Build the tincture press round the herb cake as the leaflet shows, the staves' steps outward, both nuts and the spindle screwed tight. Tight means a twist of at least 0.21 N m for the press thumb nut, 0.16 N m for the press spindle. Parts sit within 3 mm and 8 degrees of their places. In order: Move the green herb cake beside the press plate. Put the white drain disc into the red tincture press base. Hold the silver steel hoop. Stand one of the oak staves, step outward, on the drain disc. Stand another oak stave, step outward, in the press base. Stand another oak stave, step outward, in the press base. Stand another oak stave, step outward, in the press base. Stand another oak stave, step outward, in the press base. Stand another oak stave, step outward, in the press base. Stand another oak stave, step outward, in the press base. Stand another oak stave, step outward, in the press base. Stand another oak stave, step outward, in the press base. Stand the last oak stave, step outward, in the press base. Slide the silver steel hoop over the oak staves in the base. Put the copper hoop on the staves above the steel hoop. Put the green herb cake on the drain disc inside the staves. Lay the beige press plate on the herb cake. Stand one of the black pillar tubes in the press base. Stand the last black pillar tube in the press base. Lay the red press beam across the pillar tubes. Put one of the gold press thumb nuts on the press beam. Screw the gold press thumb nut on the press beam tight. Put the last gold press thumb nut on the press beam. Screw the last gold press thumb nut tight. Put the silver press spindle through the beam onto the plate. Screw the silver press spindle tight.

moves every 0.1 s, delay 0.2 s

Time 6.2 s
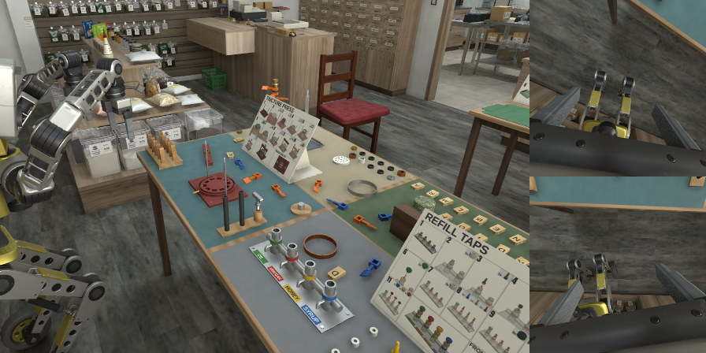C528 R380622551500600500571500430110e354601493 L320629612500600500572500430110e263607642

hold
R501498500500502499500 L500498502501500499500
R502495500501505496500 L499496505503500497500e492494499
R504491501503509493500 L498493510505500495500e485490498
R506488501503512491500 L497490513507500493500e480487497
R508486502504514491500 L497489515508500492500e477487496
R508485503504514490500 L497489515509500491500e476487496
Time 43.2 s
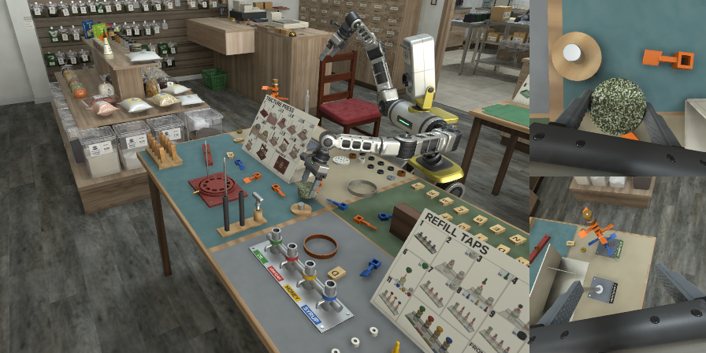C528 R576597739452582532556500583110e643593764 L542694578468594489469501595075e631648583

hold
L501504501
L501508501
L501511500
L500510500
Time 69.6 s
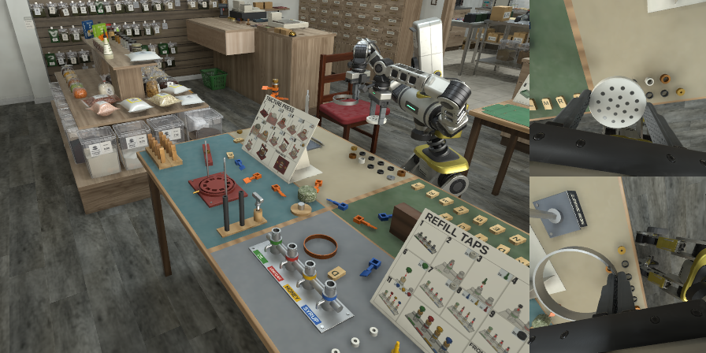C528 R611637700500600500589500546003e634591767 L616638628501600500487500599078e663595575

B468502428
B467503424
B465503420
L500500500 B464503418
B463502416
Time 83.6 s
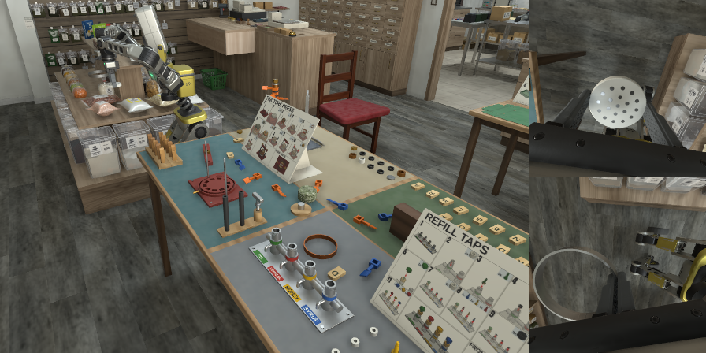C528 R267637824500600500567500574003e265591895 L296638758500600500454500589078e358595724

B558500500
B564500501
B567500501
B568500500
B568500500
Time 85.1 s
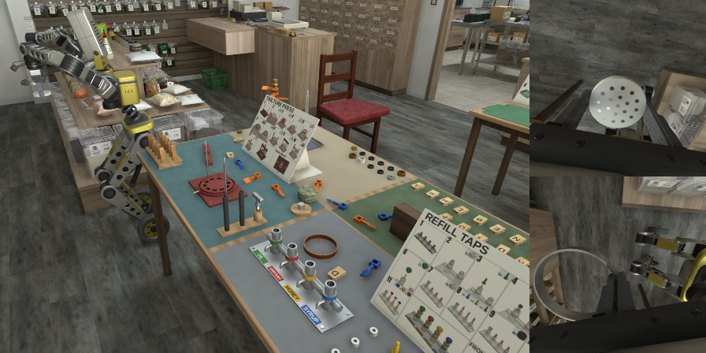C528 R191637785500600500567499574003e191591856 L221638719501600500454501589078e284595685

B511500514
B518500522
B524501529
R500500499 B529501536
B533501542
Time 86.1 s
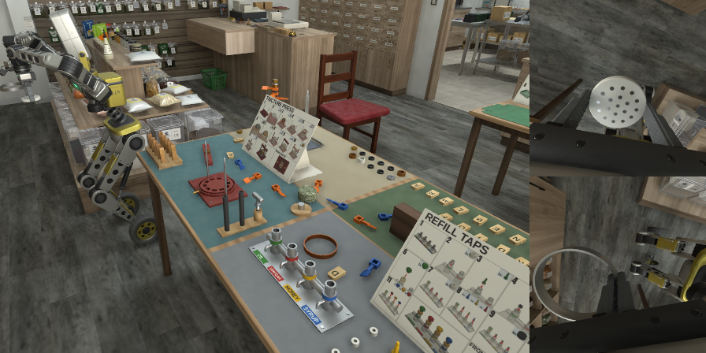C528 R177637755500600500551500586003e162591824 L219638696501600500437501578078e287595675

B557504573
B560504577
B562504579
B564505582
R501499499 B566505584
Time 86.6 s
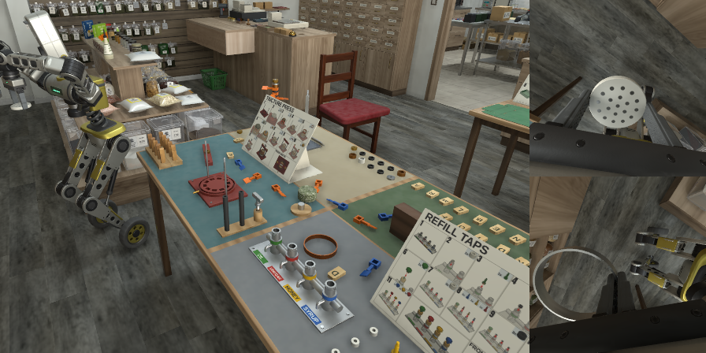C528 R168637713500600500527500596003e135591776 L224638667501600500419500559078e295595665

R501499499 B567505586
B568505586
B568506586
L501500500 B567506586
B566505585
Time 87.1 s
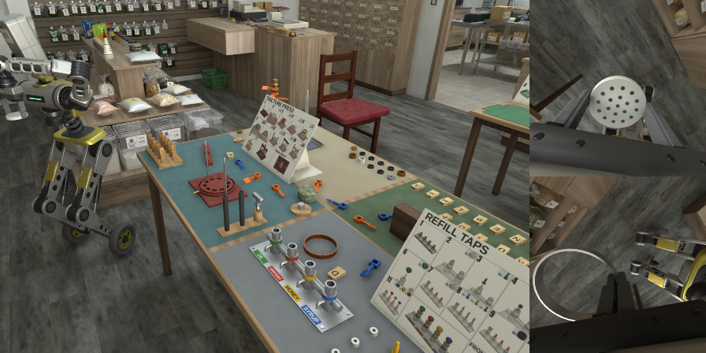C528 R171637661500600500496500600003e121591711 L239638635501600500405500531078e307595654

B565505583
B563505581
B561505579
B559504576
B556503571
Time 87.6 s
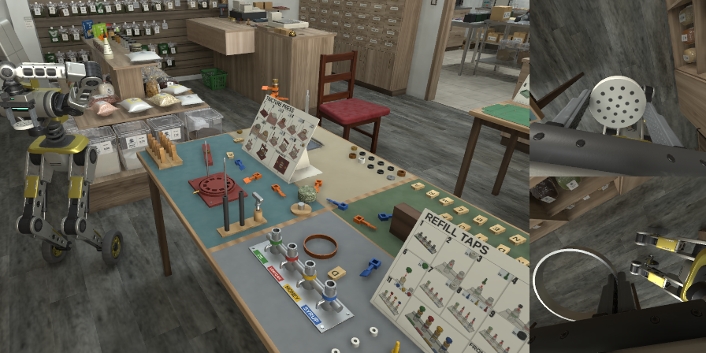C528 R191637613500600500466500594003e127591646 L263638609501600500400501500078e322595648

B553503567
B549503562
B545502558
B540502552
L499499500 B536501546
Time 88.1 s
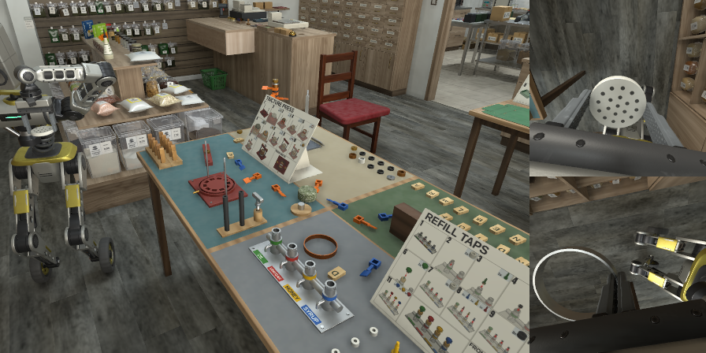C528 R218637579500600500443500582003e148591594 L289638594500600501403500475078e335595647

B531501539
R499500500 B526501533
B520501526
B515500520
L499500500 B510500513
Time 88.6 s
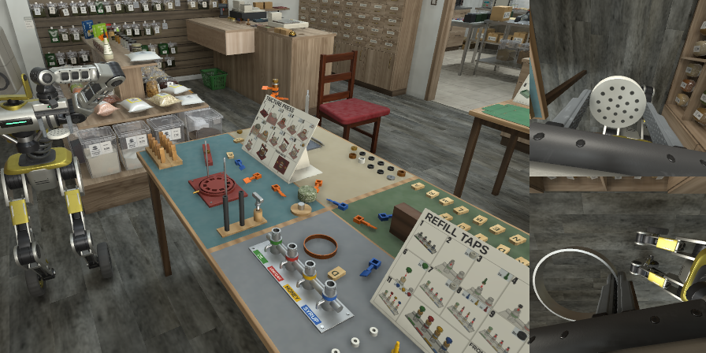C528 R239637562500600500430500572003e167591566 L306638588500600501409500459078e343595648

R499499501
B505500501
R499499501 B512500500
B523500500
B533500500
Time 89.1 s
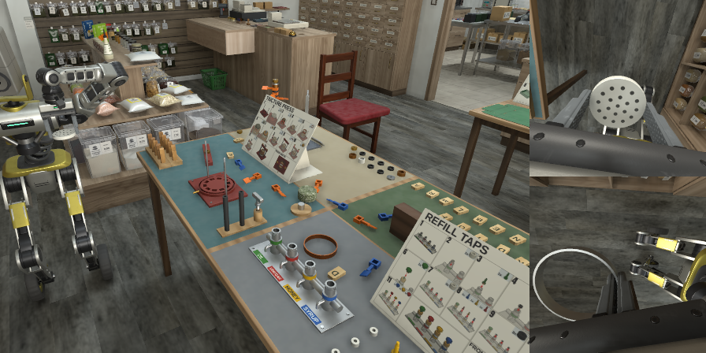C528 R244637558500600500427500569003e173591559 L311638587500600500410500456078e346595648

B542500500
B550500501
B556500501
B562500501
B566500500
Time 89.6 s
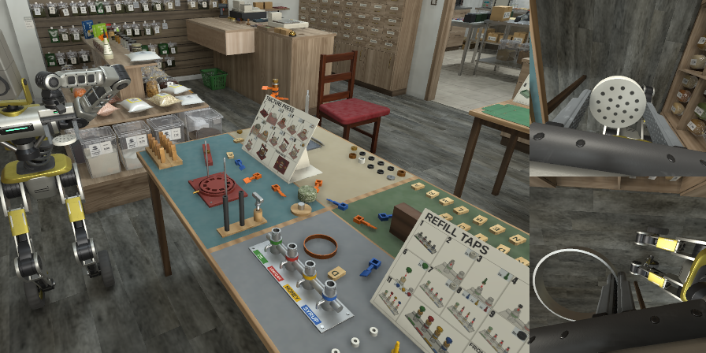C528 R252637542500600500427500569003e181591542 L319638570500600500410501456078e354595632

B569500500
B570500500
B570500501
B568500501
B565500501
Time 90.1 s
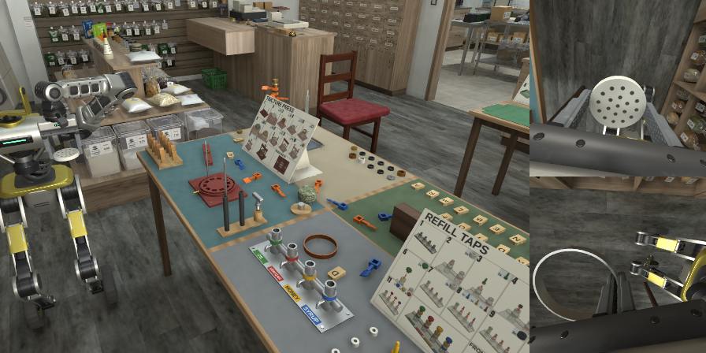C528 R268637510500600500427500569003e197591511 L335638539500600501411500455078e369595600

B561500500
B555500500
B548500500
B540500501
B532500501
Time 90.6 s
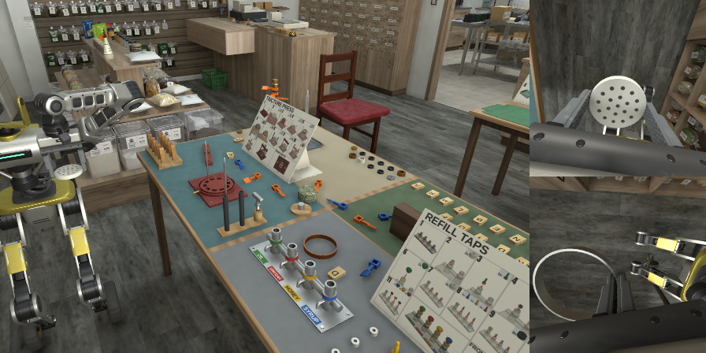C528 R284637480500600500427500568003e212591480 L350638509500600501411500455078e385595571

B522500500
B512500500
hold
hold
hold
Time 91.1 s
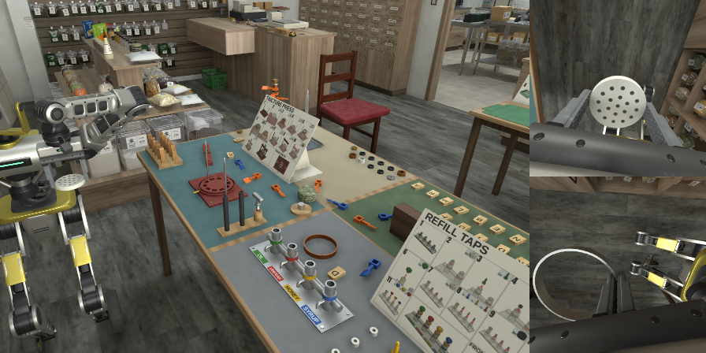C528 R291637466500600500427499568003e219591467 L357638495500600501411501455078e391595557

hold
hold
B500500501
B502500505
B504500511
B506500517
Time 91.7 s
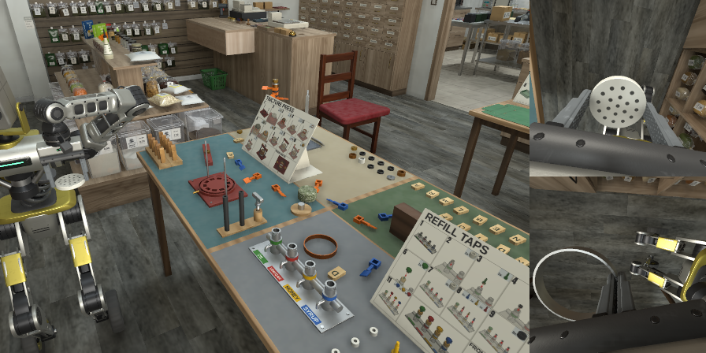C528 R291637467500600500427500568003e219591467 L357638496500600501411501455078e391595557

B508500523
B510500530
R501500500 B512501536
B514501541
L501500501 B516501546
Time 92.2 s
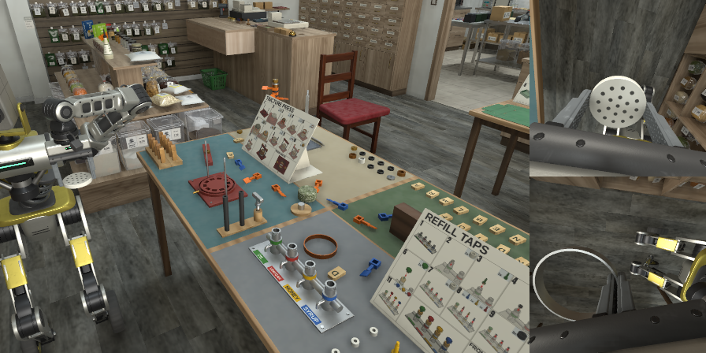C528 R298637465500600500422500563003e227591460 L362638498500600501414501449078e393595562

B518500552
B519501557
B521501561
B522501565
B524501570
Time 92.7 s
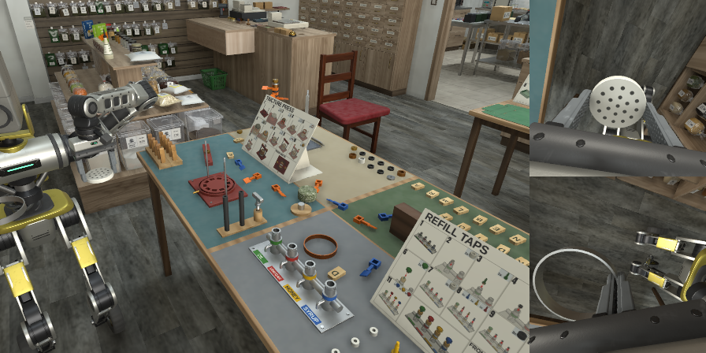C528 R319637463500600500412500548003e250591445 L376638507500600501425501434078e394595575

B525502574
R501499501 B526502577
L500500501 B527502579
B528502581
B528503584
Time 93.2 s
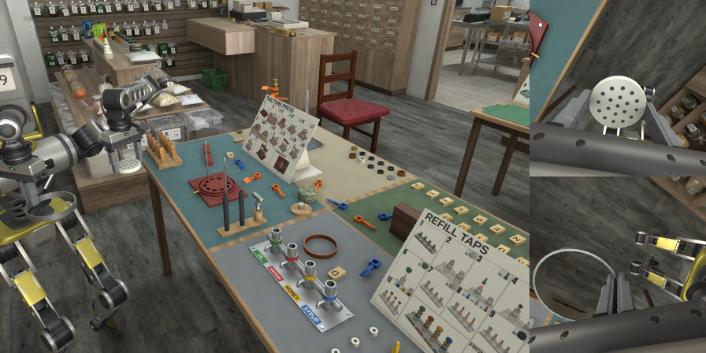C528 R350637466500600500403500524003e287591431 L393638523500600501444500417078e393595594

B528503586
B529502587
B530502587
B530502587
B529502587
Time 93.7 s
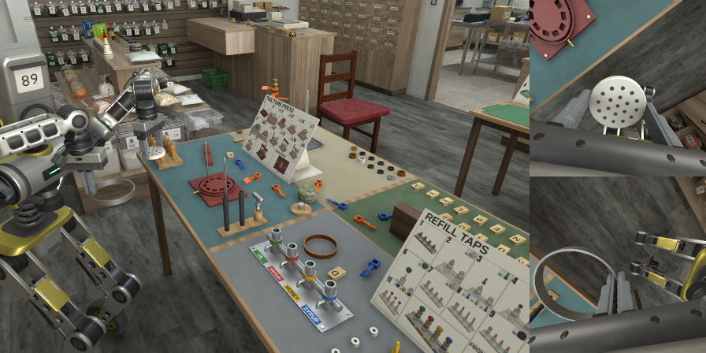C528 R383637480500600500400500493003e334591428 L406638548500600500472500404078e384596616

B529502586
B529503585
B529503584
B528502582
B527502579
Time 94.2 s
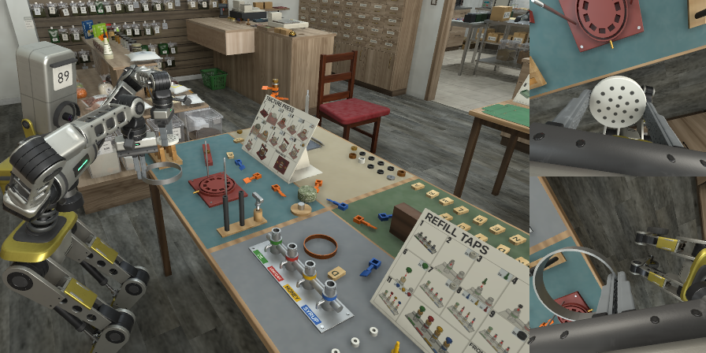C528 R411637504500600500408500462003e381591439 L412638576500600500504500400078e370596633

B525502576
B524502573
B523501570
B523501566
B521501561
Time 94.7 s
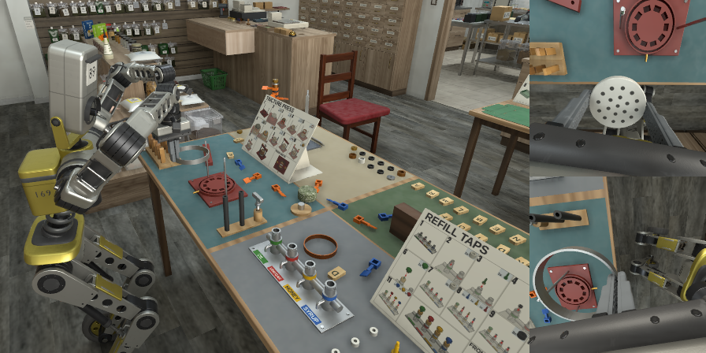C528 R428637533500600500423500437003e419591462 L408638602500600500533500405078e352596645

B519501556
B517501552
B516501547
B514500541
R500500499 L501500500 B512500535
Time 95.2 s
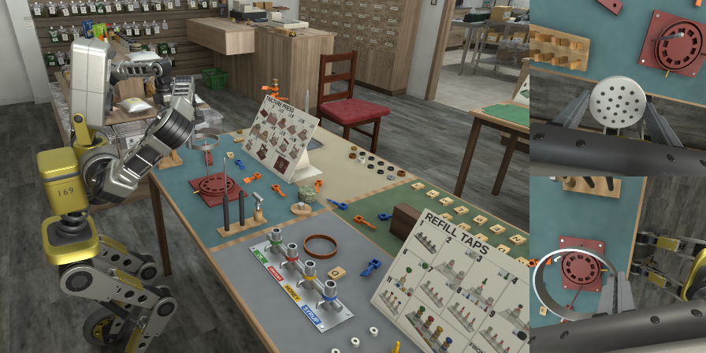C528 R436637558500600500438500421003e442591486 L401638621499600500553500415078e336596650

B510500529
B508500523
B506500517
R500499499 L500499499 B503500511
B502500505
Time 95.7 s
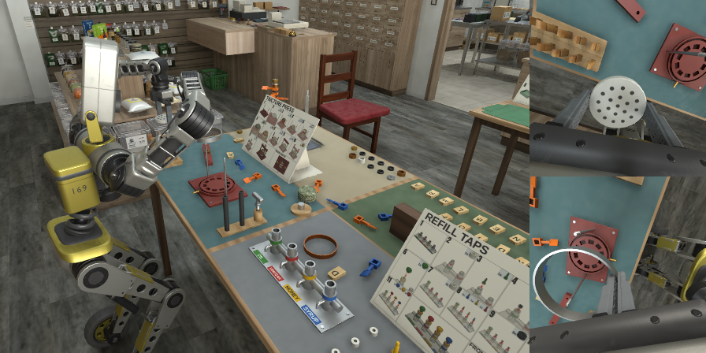C528 R437637572500600500449500414003e453591502 L395638630499600500563500422078e328596651

B508500501
B519500500
B527500500
B523500501
B511500501
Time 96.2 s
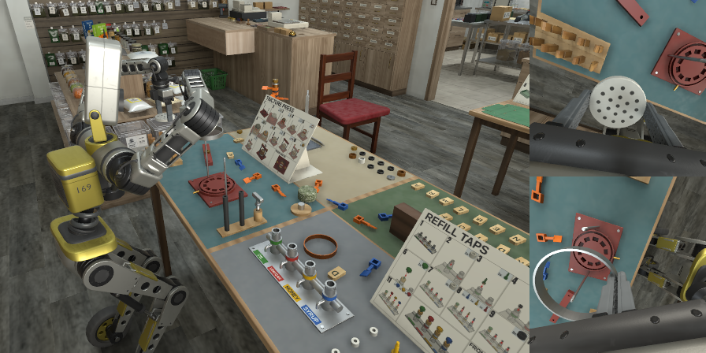C528 R440637575500600500450500413003e457591506 L397638633500600500564501423078e329595653

hold
hold
hold
hold
hold
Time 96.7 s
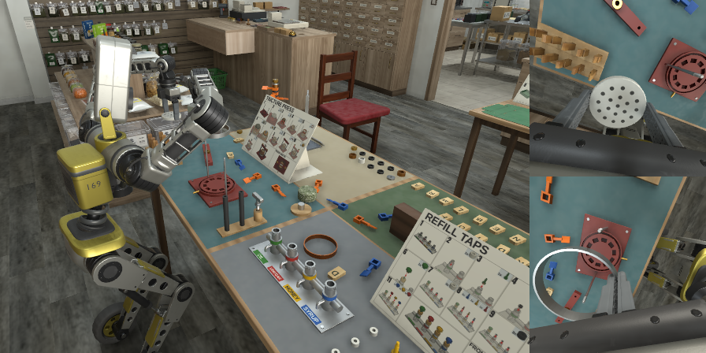C528 R444637580500600500451500413003e461591510 L401638637499600500564501424078e333595657

R506499491500502500500 L507501491500501500500
R513498481500504500500 L517503482500502500500
R521496470501506500500 L526504472500503500500
R524496463500508500500 L531505466500504500500e535489486
R525496460500508500500 L533506463500504499500
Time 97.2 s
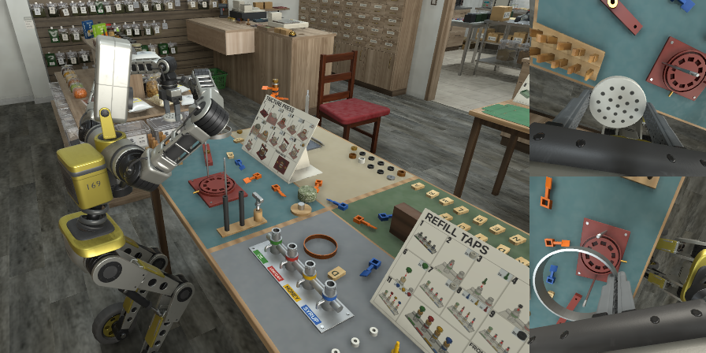C528 R447636576500600500448500414003e462592506 L404639634499600500563501423078e337594656

R527496459500508499500e500516463 L534507462500504499500
R528495459500509499500 L536508465499504499500
R529494459500509500500 L537508467499504499500e541498477
R529495460499508500500 L539508467500504500500
R528496461499508500500 L539509465500504500500
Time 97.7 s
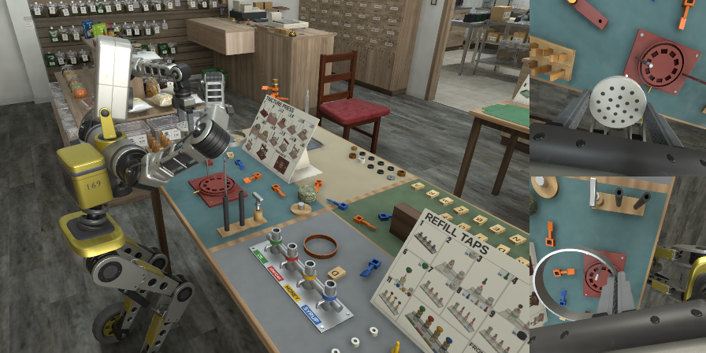C528 R461634556500600501436500423003e464601487 L422642615500600500558500418078e358590647

R527496461500508499500e493515475 L539510465500504499500e540506470
R528494460500508499500e485505474 L536512468500504499500
R529494460500508499500e480497476 L529520478
R523496470500507500500e484496484 L521528489
R512497486 L511521497500501499500
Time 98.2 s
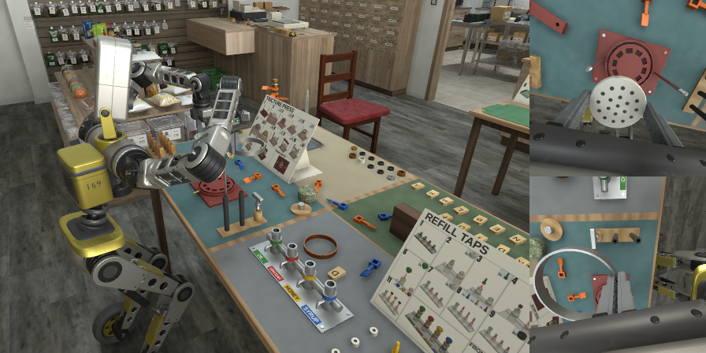C528 R476632534500600500425500434003e460610472 L443647598499600500552500414078e379592632

hold
hold
R500500501500500499500
hold
L500501500
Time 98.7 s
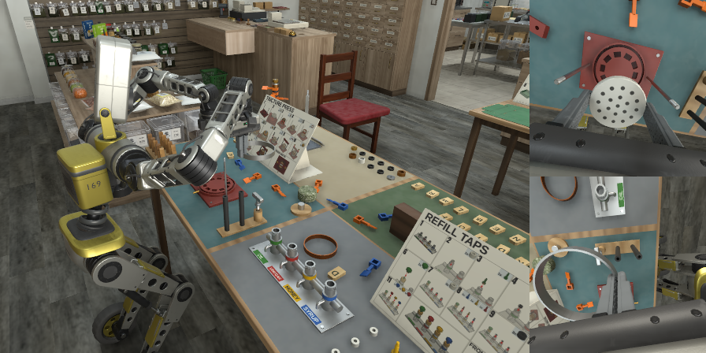C528 R482631527500600500421500438003e456609468 L448655595500600500550500414078e385597629

L501509500
L503520500
L505532501499499501500
L505540502
L503544501e509515503
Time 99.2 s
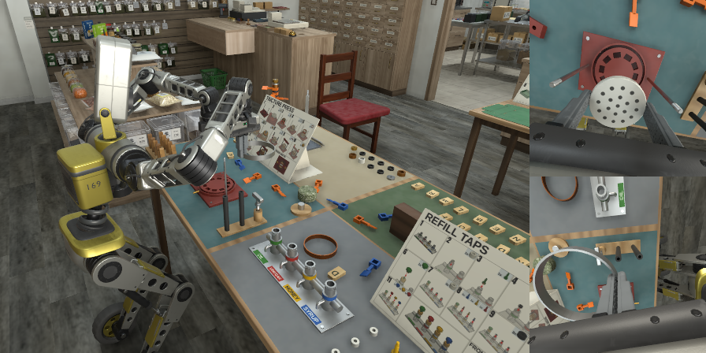C528 R482631527500600500421500439003e456609468 L449659595500600500550500414078e386598630

L501545500
L498544499
L497542498
L498533497
L500523498
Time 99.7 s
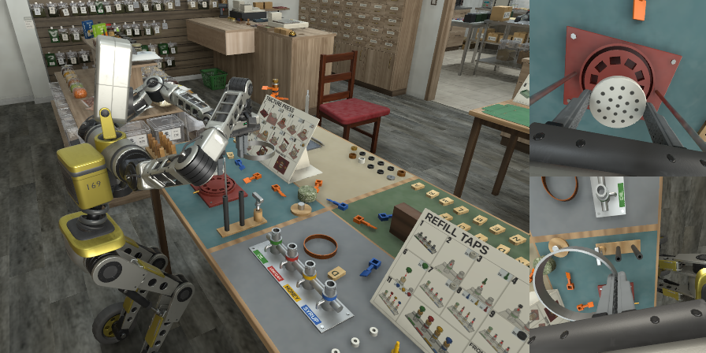C528 R482631527500600500421500439003e456609468 L450682595499600500551500414078e391607632

L500512499
hold
hold
hold
hold
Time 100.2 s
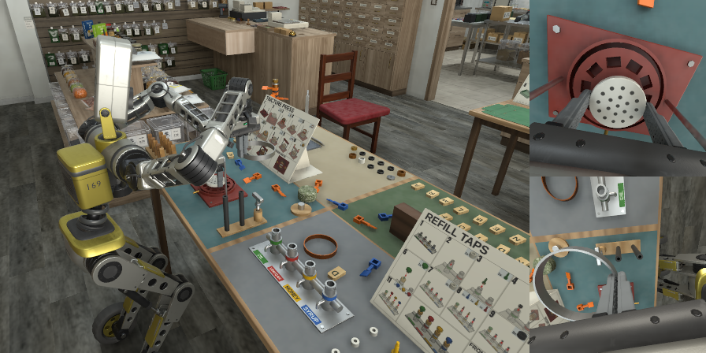C528 R482631527500600500421500439003e456609468 L449693594499600500551500414078e394612632

L501501502
L502504504500500499500
L502505504
L502505503
L501503501501501500500
L500501500
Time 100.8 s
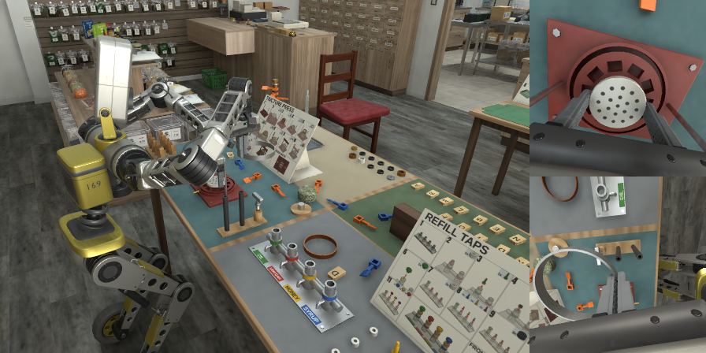C528 R482631527500600500421500439003e456609468 L450694595500600499551499414078e394613633

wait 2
L500500500
L500501500500499500500
L499502499e500498498
L499502499
hold
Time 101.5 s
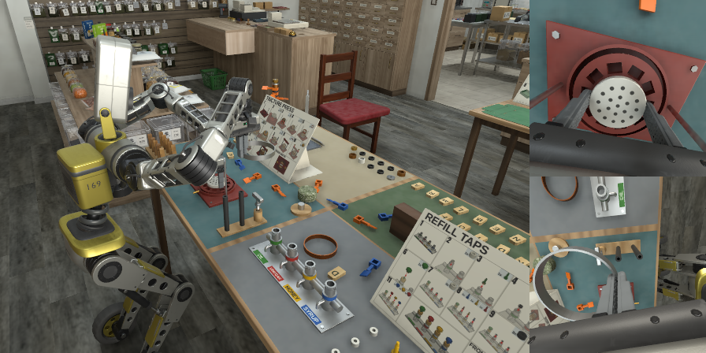C528 R482631527500600500421500439003e456609468 L450695596500600500551500414078e394613632

hold
L500501500499500500517
hold
L500500501500500500500
hold
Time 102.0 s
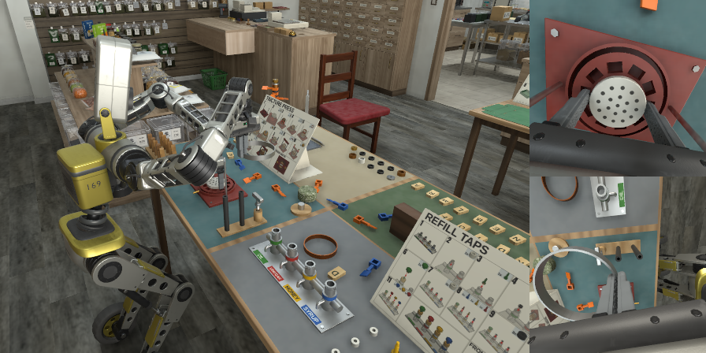C528 R482631527500600500421500439003e456609468 L450696595500600500551500414096e394613632

hold
hold
L499488499
L496476498500500500493
L487468497
L478467494500500499485
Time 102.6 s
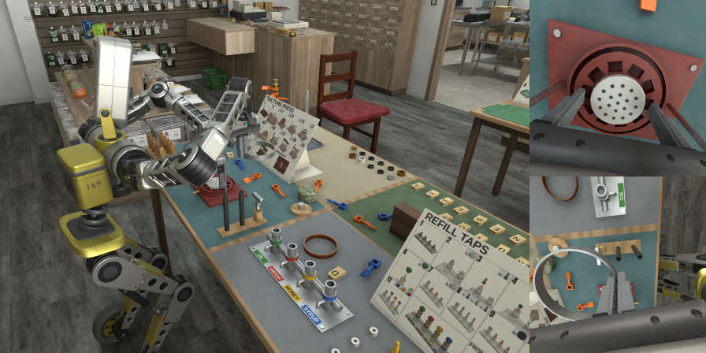C528 R482631527500600500421500439003e456609468 L450692595500600500551500414095e394612632

L469469493501500498500e476470505
L462474491501500498486
L459477491501500498500
L460479494502500498495
L464483509502500497500e468480512
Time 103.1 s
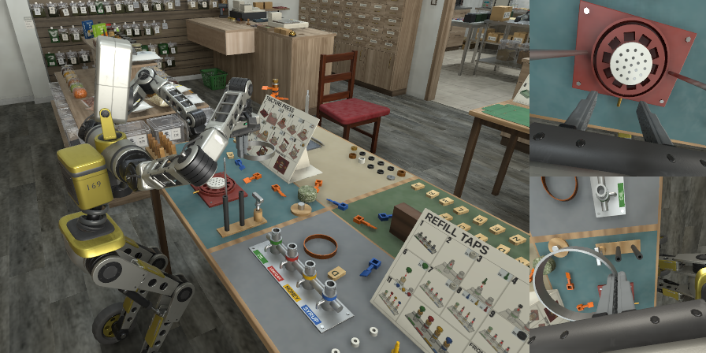C528 R482631527500600500421500439003e456610468 L435677592503600501551499414060e383599635

L468488526502500497496
L470493537503500496500
L471495540503500495495e455496525
L473495541503500495500
L474495541503500495495
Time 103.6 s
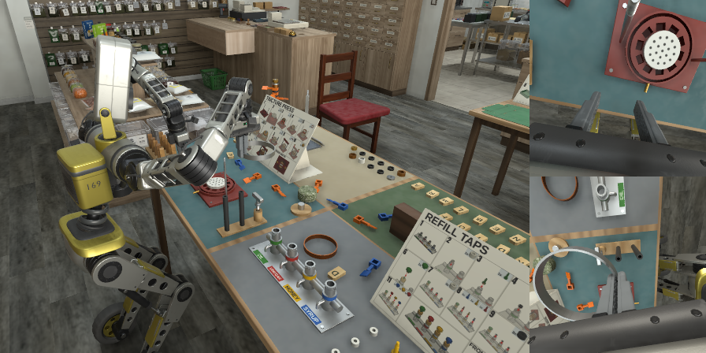C528 R482631527500600500421500439003e456609468 L417670602511599506551500414046e364590644

L474495542504500495500e448510520
L474494543504500495496
L472494542504500496500
L471494541503499496495e443524514
L471493540503500495500e443533513
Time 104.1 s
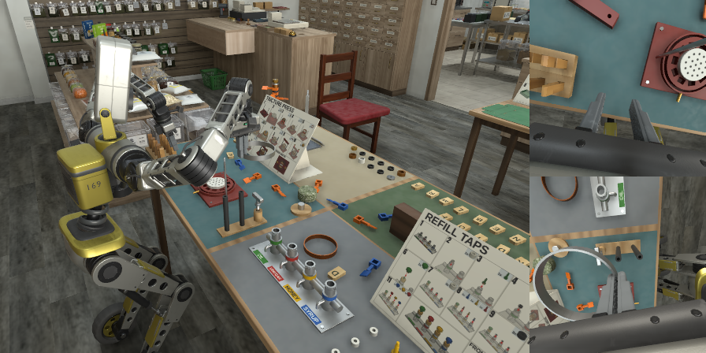C528 R482631527500600500421500439003e456610468 L403667624521597511550499414037e336594656

L472493540504500495497
L472496541504500495500e449550506
L472500542503500496500
L472505543503499496500
L472509543504499496497
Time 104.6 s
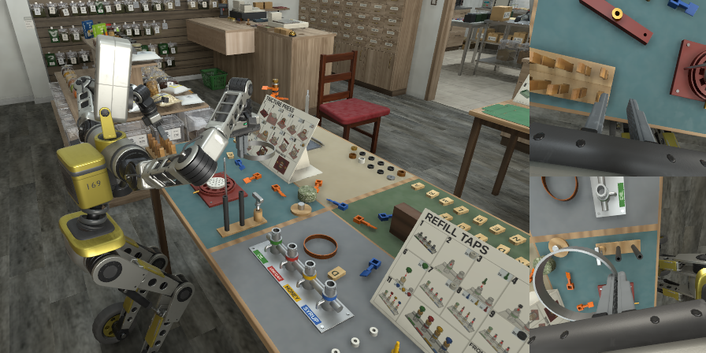C528 R482631527500600500421500439003e456609468 L388664645530594516550499414029e307614662

L471512542503499497507
L471513542503500497500
L472511543503500497500
L474510542503499497500
L479508533502499497500
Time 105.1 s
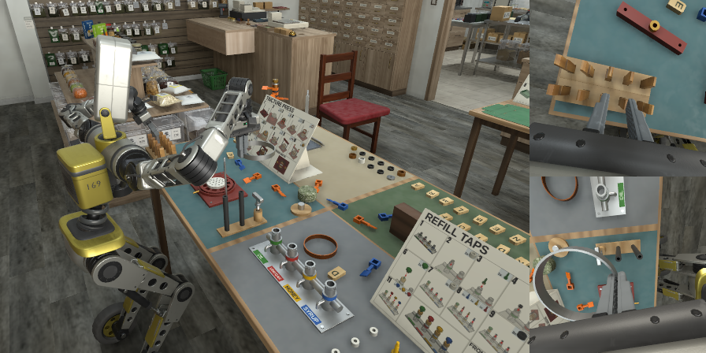C528 R482631527500600500421500439003e456609468 L373670667537591521550499413026e287644655

L486506523502500498503
L493503512
L498501505501499500494
hold
L500499500500500500500
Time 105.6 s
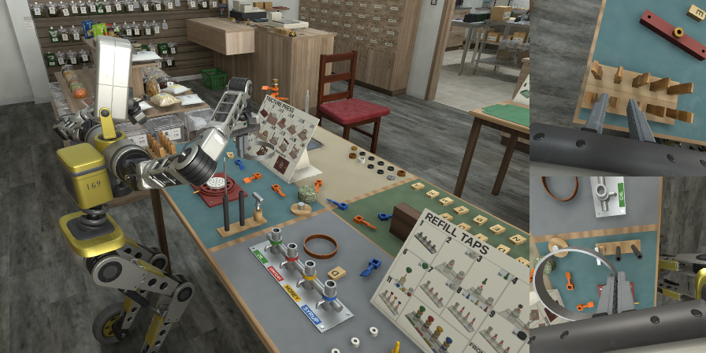C528 R482631527500600500421500439003e456609468 L365673679541588523550500414029e280655647

hold
L500500500
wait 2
L500503500
L501507499
L501512498e499507497
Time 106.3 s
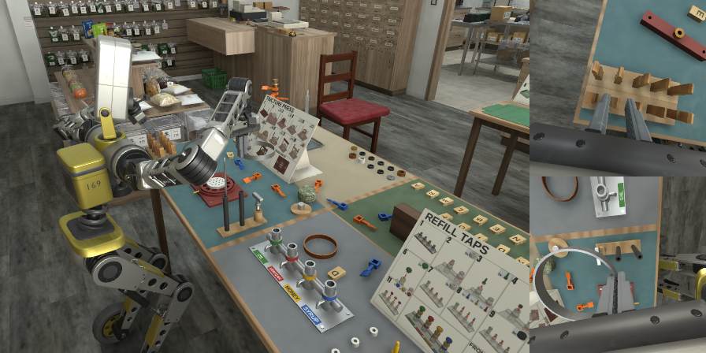C528 R482631527500600500421500439003e456609468 L365673680540588524551500414023e280655647

L501516498
L502517499
L501516499
L500513500
L500509500e496497497
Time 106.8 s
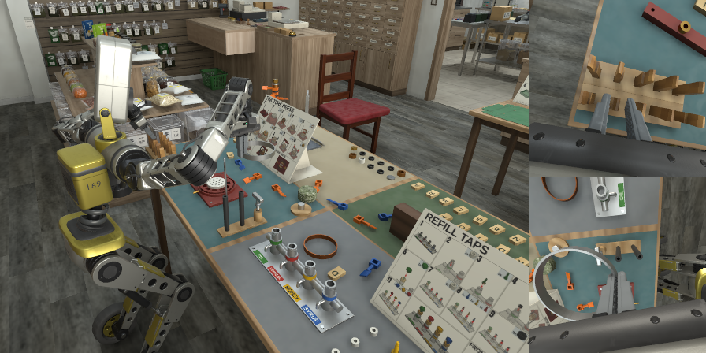C528 R482631527500600500421500439003e456609468 L366680679540588524551500414023e280658646

L500505500
hold
hold
L500499500500500500477
hold
